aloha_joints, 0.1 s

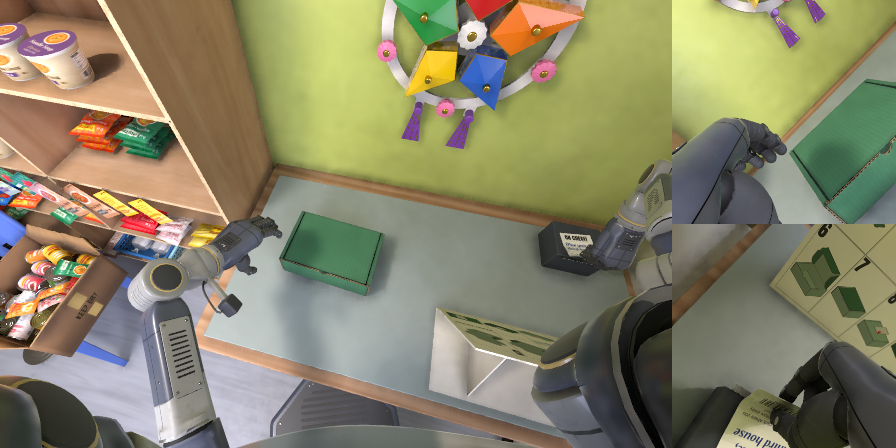R joints 63 68 -73 17 59 -90 156, 361 -665 952, 30 -12 -95, -88 34 -33, 0, tips 15 42 122, 17 52 122, 7 45 65, -10 42 58, -22 41 53. L joints 45 -12 -31 114 41 -71 -58, 419 118 1023, 26 -21 -94, -73 60 -34, 78, tips 15 0 124, 21 -94 125, 4 -93 125, -13 -94 122, -28 -95 107. Torso joints 759. Base. Head -6 57. Camera 103 -10 1607, 54 -5 -84, -10 -99 0
[0.784, -0.216, -0.533, 1.997, 0.712, -1.238, -1.019, 0.82, 0.015, 0.000, 0.124, 0.021, -0.094, 0.125, 0.004, -0.093, 0.125, -0.013, -0.094, 0.122, -0.028, -0.095, 0.107, 1.106, 1.187, -1.269, 0.305, 1.034, -1.573, 2.724, 0.00, 0.015, 0.042, 0.122, 0.017, 0.052, 0.122, 0.007, 0.045, 0.065, -0.010, 0.042, 0.058, -0.022, 0.041, 0.053, 0.759, 0.000, 0.000, 0.000, -0.100, 0.999]

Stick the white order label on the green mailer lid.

[0.784, -0.217, -0.532, 1.996, 0.712, -1.237, -1.021, 0.81, 0.015, 0.000, 0.124, 0.021, -0.094, 0.125, 0.004, -0.093, 0.125, -0.013, -0.094, 0.122, -0.028, -0.095, 0.107, 1.108, 1.215, -1.323, 0.312, 1.093, -1.589, 2.731, 0.00, 0.018, 0.064, 0.112, 0.021, 0.031, 0.111, 0.007, 0.045, 0.065, -0.011, 0.043, 0.057, -0.022, 0.041, 0.052, 0.760, 0.000, 0.000, 0.000, -0.100, 0.999]
